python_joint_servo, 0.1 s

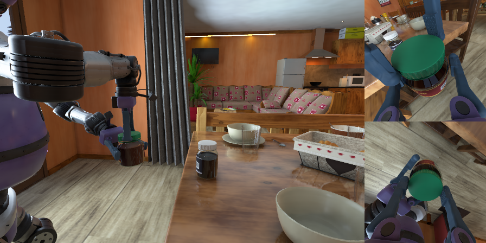R joints 63 72 -65 124 83 -94 82, 381 -338 142, 0 0 -100, -53 -85 0, 72. L joints 48 -13 -87 72 -162 20 -149, 383 -344 85, 25 -92 -31, -96 -26 0, 100. Torso joints 230. Camera 119 -955 317, 60 77 -21, 79 -62 0
right.servo_j([1.101, 1.260, -1.131, 2.165, 1.448, -1.640, 1.426])
right.gripper.move(0.072)
left.servo_j([0.842, -0.230, -1.518, 1.265, -2.828, 0.346, -2.599])
left.gripper.move(0.100)
torso.move(0.230)

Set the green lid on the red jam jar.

right.servo_j([1.106, 1.282, -1.120, 2.144, 1.462, -1.643, 1.386])
right.gripper.move(0.062)
left.servo_j([0.820, -0.206, -1.502, 1.310, -2.855, 0.373, -2.594])
